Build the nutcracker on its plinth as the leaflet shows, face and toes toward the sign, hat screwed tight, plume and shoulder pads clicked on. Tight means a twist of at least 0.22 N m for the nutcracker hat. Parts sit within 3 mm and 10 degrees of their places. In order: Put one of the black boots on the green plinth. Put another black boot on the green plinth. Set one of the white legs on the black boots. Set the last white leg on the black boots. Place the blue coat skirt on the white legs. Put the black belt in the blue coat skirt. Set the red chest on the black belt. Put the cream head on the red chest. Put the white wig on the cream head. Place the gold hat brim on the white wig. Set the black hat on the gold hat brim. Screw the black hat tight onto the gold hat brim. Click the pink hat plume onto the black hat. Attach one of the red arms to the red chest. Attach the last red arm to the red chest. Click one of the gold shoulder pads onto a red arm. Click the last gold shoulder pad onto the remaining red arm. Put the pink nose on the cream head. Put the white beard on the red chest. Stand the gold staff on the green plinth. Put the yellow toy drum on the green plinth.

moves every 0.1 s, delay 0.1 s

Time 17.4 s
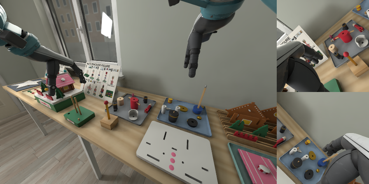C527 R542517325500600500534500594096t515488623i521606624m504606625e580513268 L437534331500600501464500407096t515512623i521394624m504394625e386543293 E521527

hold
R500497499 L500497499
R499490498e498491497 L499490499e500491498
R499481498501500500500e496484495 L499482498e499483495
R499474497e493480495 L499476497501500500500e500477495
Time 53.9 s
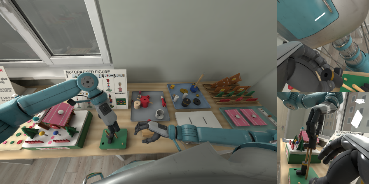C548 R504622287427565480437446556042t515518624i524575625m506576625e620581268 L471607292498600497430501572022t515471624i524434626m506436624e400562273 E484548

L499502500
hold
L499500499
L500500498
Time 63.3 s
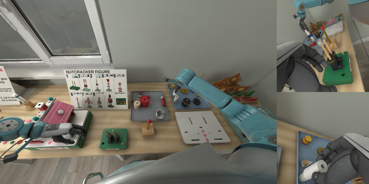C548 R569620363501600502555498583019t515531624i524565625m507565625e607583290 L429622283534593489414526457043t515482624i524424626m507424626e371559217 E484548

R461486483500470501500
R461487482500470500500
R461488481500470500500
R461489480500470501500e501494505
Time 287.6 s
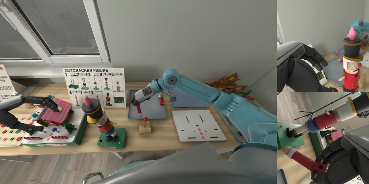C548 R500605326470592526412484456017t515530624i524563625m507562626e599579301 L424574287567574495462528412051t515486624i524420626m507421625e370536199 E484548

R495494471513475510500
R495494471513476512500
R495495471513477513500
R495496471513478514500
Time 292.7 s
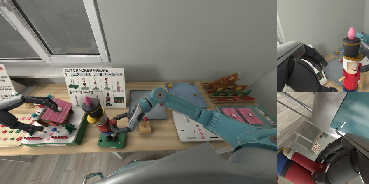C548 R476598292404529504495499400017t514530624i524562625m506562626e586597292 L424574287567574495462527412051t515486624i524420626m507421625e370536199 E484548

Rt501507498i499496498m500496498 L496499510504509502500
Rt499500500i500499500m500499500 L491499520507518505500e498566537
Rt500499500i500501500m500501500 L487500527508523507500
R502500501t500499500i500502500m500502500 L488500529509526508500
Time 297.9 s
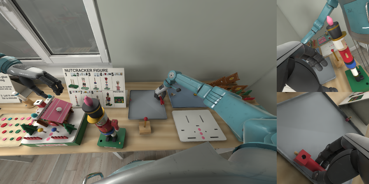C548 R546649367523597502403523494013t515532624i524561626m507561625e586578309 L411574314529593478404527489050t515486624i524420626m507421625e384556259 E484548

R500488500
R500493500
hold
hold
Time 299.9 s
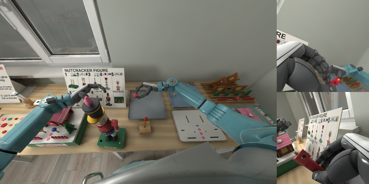C548 R499615345427543447437486576013t515532624i524560626m507561624e591591296 L455593330598516487484519403036t515479624i524428625m507428625e391587242 E484548

R466486482482517516500 L530507510487486489500
R467487482482517516500 L527503504490489492500
R469488483483516514500 L516501500495494496500
R473489485485514512500
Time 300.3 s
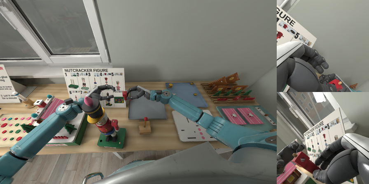C548 R484608338409510460460497592000t516541622i523555624m506557623e589600285 L466595334600501504504502400036t515479624i524428625m507428625e395592240 E484548

R484493492491508508500i500497499m500498500
R494498497t499491503i501503502m500504503 L500500501500500500500
Rt499493503
Rt500500501i500499500m500500501
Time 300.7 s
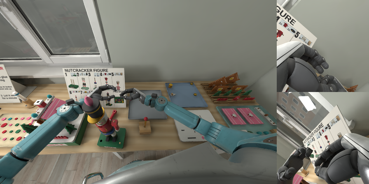C548 R478605335405498469469505595000t516541622i523555625m506557624e587603281 L467595334600500504504502400036t515479624i524428625m507428625e395593240 E484548

Rt500498501i501500500m500501501
Rt500504499i500497499m500497499
Rt500496502i500502501m500500501
Rt500497501
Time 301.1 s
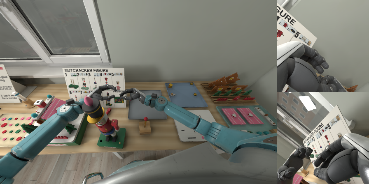C548 R478605335405498469469504595000t515540623i524555625m506557624e587603281 L467595334600500504504502400036t515479624i524428625m507428625e395593240 E484548

hold
R499501500501500499500t500496500i500503500m500502500 L499499499501501501500
R494505501506496493500t500492500i500508500m500508500 L490496497506505505500
R488510502512492487500t500487500i500513500m500513500 L480491495511511509500
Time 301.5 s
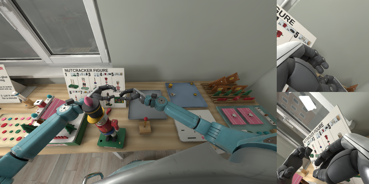C548 R478605335405500468468503595007t515536624i523558625m506558625e587603281 L466594334600502503503504400036t515479624i524428625m507428625e395592240 E484548

R484513503516490484500t500487500i500512500m500513500 L473488494514515512500
R482515503518489482500m500508500 L470487492516516513500
R481515502519488481500t500496500e489477535 L469486491517517514500
R481515502519488481500e485476534 L470486491517517514500
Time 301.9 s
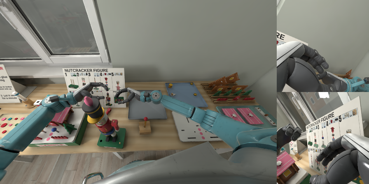C548 R471612336415531458453490588034t515522624i523571625m506572625e584597293 L455590330596521484479524405036t515479624i524428625m507428625e392587243 E484548

R481515502519488481500 L470486492516517514500
R480515501519488481500 L470487491516517514500
R480515500519488481500 L471487490517517514500
R480515500519489481500 L471486490517517514500e494474516
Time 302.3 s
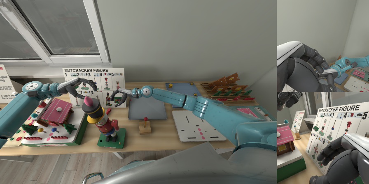C548 R463620336436564458434483573035t515522624i523571625m506572625e576588306 L442585325584546470451538422036t515479624i524428625m507428625e389579250 E484548

R480516500519489481500 L471486490516517514500
R480517500519488481500 L471487489516517514500
R481517499518488481500 L472488489516518514500
R482518499519489481500 L472487489517518515500
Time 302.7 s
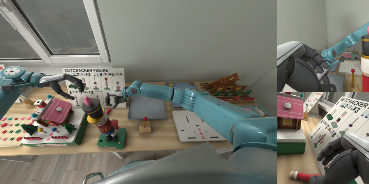C548 R456627336460586469420484558035t515522624i523571625m506572625e562582312 L430581321566567466429542444036t515479624i524428625m507428625e386569256 E484548

R484520499519489482500 L473486489517517515500
R488521498518489482500 L473487489516516514500
R493521498515490485500 L475489489515515513500
R497520499511493489500 L478490491513514511500
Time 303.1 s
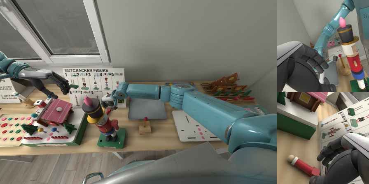C548 R450637336492599493408496539035t515522624i523571625m506572625e547578314 L416576315539588473408533477036t515479624i524428625m507428625e385560258 E484548

R499513499506496494500 L487494495507508507500
L496498498
L500500500500501500500
hold
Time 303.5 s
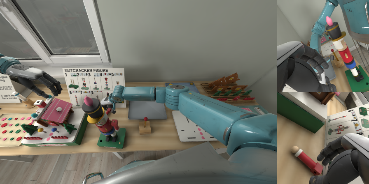C548 R450642336500600501406500533035t515522624i523571625m506572625e542577313 L411574313528593478404527489036t515479624i524428625m507428625e383556258 E484548

L501500500500500500500
hold
L500500500
hold
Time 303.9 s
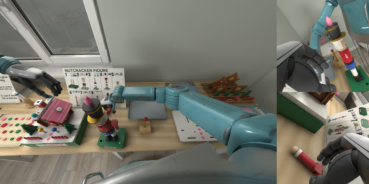C548 R450642336500600501406500533035t515522624i523571625m506572625e542577313 L411574313529593478404527490036t515479624i524428625m507428625e383556258 E484548

hold
R492505496500501500500
R483509491500502500500
R479513489500502500500
R481514491500502501500
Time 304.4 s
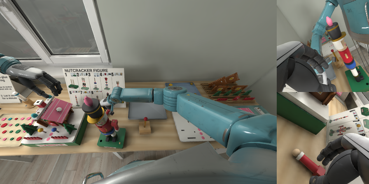C548 R448643335500600500406500534035t515522624i523571625m506572625e538579311 L411574313529593478404527490036t515479624i524428625m507428625e383556258 E484548

R489517495
R496517499
R500514500
R500510500500500500500
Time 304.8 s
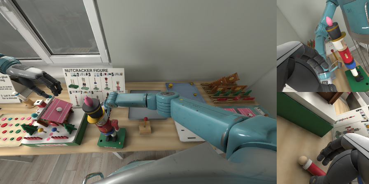C548 R442650332499600500407499536035t515522624i523571625m506572625e532581306 L411574313529593478404527490036t515479624i524428625m507428625e384556258 E484548

hold
Rt500504500i500497500m500497500
R500501500t500509500i500491500m500491500
Rt500513500i500488500m500488500
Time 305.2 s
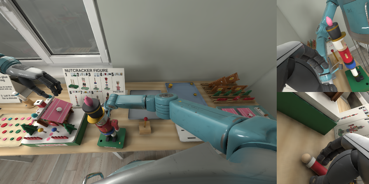C548 R442653332499600500407499536034t515522624i523571625m506571625e531582305 L411574313529593478404527490036t515479624i524428625m507428625e384556258 E484548

Rt500512500i500489500m500488500
Rt500504499i500498499m500498499
R500501500t501509497i499497498m500497498
R500501500t501515494i499495497m499495496
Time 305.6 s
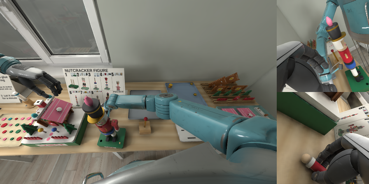C548 R442653332499600500407499536015t515531625i524561626m507561626e531582305 L411574313529593478404527490036t515479624i524428625m507428625e383556258 E484548

R500497500i499494498e500496503
R500494500t501514496i499492498m499493497e501495505
R500490500t501513496
R500489500
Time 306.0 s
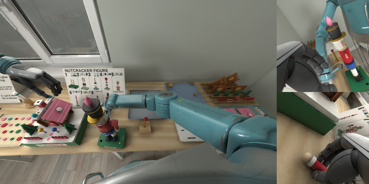C548 R442653332499600500407499536013t515534623i524562625m506562625e531581306 L411574313529593478404527490036t515479624i524428625m507428625e384556258 E484548

R500487501
R500488500
R499492500
R500497500
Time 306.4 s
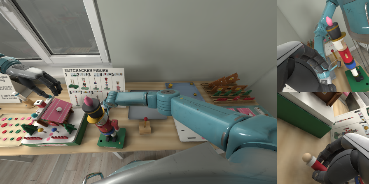C548 R442647332499600500407499536013t515533624i524561625m506562625e533580308 L411574313529593478404527490036t515479624i524428625m507428625e384556258 E484548

hold
hold
R502487502
R505473506
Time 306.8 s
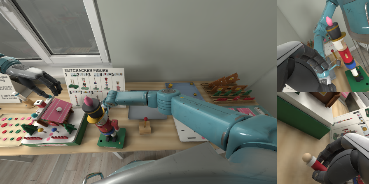C548 R442646332499600500407499536013t515533624i524561625m506562625e533579308 L411574313529593478404527490036t515479624i524428625m507428625e384556258 E484548

R512463514
R519460520
R520463521503499499500
R518469518508498498500e518480514 L502501500499499499500
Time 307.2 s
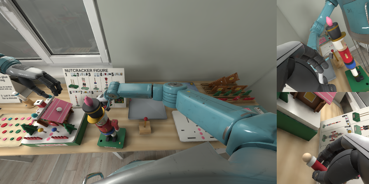C548 R446632338499600500407499536013t515533624i524561625m506562625e540573314 L411574313529593478404527490036t515479624i524428625m507428625e384556258 E484548

R515476512516497496500 L510505498494494495500
R513481507523496494500 L520510496489489491500e496514488
R512483504527495494500 L527513495485485488500
R513483502528494494500 L530514495483483486500
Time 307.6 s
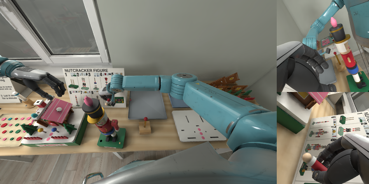C548 R453621344504597523405496532013t515533624i524561625m506561625e547567319 L416576313537589473408532479036t515479624i524428625m507428625e383559256 E484548

R516485498528494494500 L533516496483482485500
R518485495529494494500 L533516498483482485500
R519487491529494493500 L532516503483482485500
R518490488528495493500 L531516508483482485500
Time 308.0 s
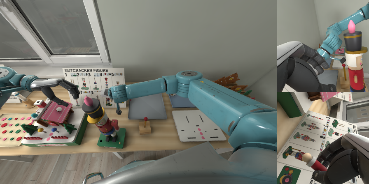C548 R460613345507579561402493521013t515533624i524561625m506561625e552566320 L430581311562571466425540448036t515479624i524428625m507428625e382569247 E484548

R517493485528495494500e504503499 L530516514483482485500e506520490
R517494483529494494500e502504499 L528516519483483485500e508518494
R518495482529494494500e501506498 L526515523483483485500
R518497483528495494500 L524515524482482485500
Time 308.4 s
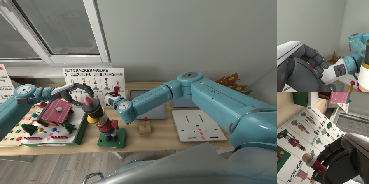C548 R468608340506545589401495509013t515533624i524561625m506562625e555567320 L444587317583546469451538422036t515479624i524428625m507428625e384578243 E484548

R516497485527495494500 L523514525483482486500
R513497486523496495500 L523514524483482486500
R508498491514498497500 L525513522483482486500
L528511518484483486500
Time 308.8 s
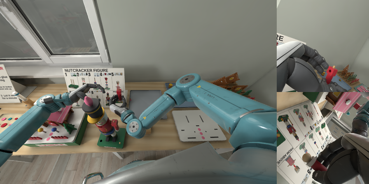C548 R475605333501508600400501501013t515533624i524561625m506562625e555570319 L454592328597520484480522405036t515479624i524428625m507428625e390586242 E484548

L528507510487485489500
L526503503490489492500
L516501500495494496500
hold
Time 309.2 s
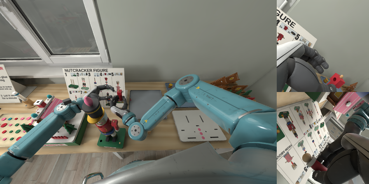C548 R475605332501504600400502501013t515533624i524561625m506562625e555571318 L465595334600502503503504400036t515479624i524428625m507428625e395592240 E484548

L501501500
hold
Rt500513496i499492497m500494498 L502500500500501500500
L509500502499504500500
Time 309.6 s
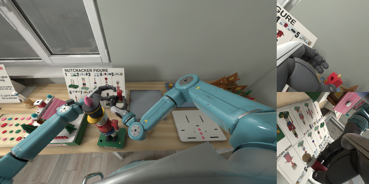C548 R475605332501504600400502501013t515533624i524561625m506562625e555571318 L467595334600501505505502400036t515479624i524428625m507428625e395592240 E484548

L515500503499507500500
L516500503499505500500
L513500501e503498508
L507500500e500498504
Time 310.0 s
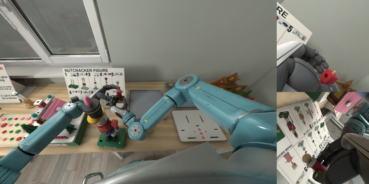C548 R475605332501504600400502501013t514533624i524560625m506562625e555571318 L472595335600500498498501400036t515479624i524428625m507428625e397592244 E484548

hold
L500500500
hold
Lt500495500i500505500m500506500
Lt500489500i500511500m500512500
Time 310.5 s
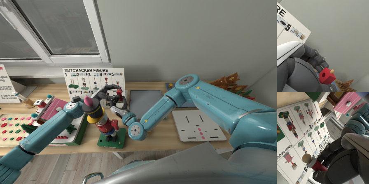C548 R475605332501504600400502501013t514533624i524560625m506562625e555571318 L474595335600500498498501400036t515479624i524428625m507428625e397592245 E484548

Lt500489500i500511500m500513500
Lt500490500i500505500m500506499
Lt500501500
Lt501495498i499502499m499504498
